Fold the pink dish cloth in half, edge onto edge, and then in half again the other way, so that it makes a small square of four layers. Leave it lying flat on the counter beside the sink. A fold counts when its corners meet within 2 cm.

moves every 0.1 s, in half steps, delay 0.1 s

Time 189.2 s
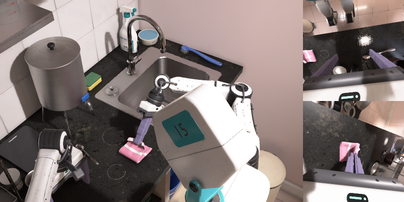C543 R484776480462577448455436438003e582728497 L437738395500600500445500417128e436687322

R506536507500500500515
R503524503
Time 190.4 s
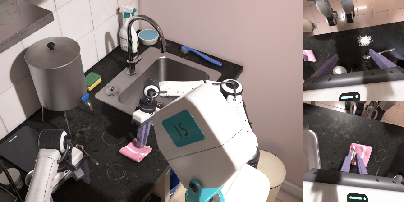C543 R487784484489598485442481421018e567723498 L437738395500600500445500417128e436687322

R518494526526500482527
R504462506512500490500
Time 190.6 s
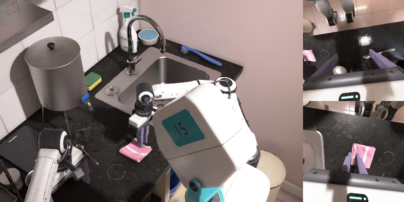C543 R489784487497600497441496419018e564721498 L437738395500600500445500417128e436687322

R481430476503500497540
R464414453500500500540
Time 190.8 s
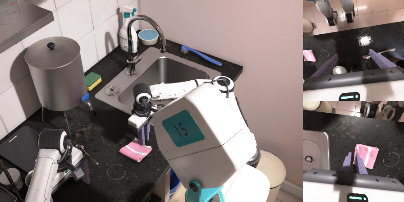C543 R488778486500600501441500419035e561718498 L437738395500600500445500417128e436687322

R457414442500500500540
R462428446500500500540
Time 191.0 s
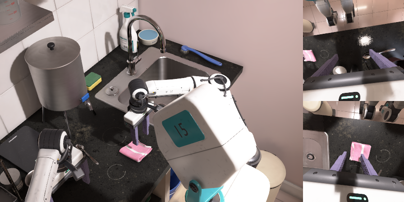C543 R484768481500600501441500419075e554714496 L437738395500600500445500417128e436687322

R469446457500500500540
R482468474498500499524
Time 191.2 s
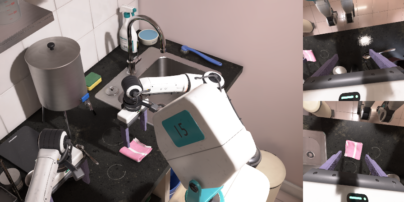C543 R480761475500600501441501419115e549711494 L437738395500600500445500417128e436687322

R491484488
R497496497
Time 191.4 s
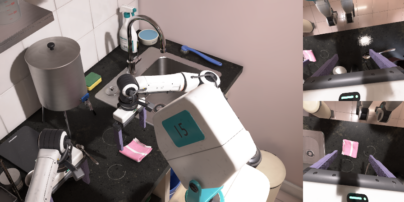C543 R478758473500600501441501419128e547710494 L437738395500600500445500417128e436687322

hold
hold
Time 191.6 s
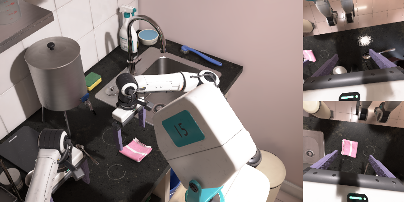C543 R478758472500600500441500419128e547710493 L437738395500600500445500417128e436687322

R500500500
hold
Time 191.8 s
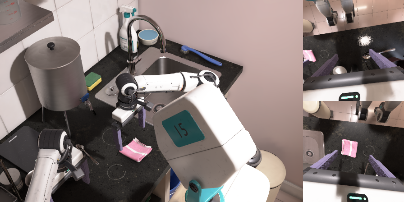C543 R478758472500600500441500419128e547710494 L437738395500600500445500417128e436687322

hold
hold
